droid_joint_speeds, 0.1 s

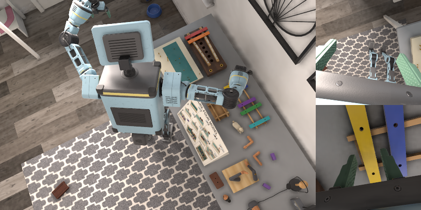R joints 92 105 -104 94 -87 58 48, 241 -663 38, 0 0 -100, -86 -50 0, 43. L joints 127 39 -78 75 97 -115 39, 544 286 408, 0 0 -100, 0 -100 0, 110. Torso joints 458. Base. Camera -532 -401 1926, 29 15 -95, 9 -99 -12

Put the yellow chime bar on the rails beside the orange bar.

[-0.07, -0.09, -0.11, -0.06, 0.02, -0.18, 0.02, 0.61, 0.00, 0.00, 0.00, 0.00, 0.00, 0.00, 0.00, 0.00, 0.000, 0.000, 0.000, 0.00]
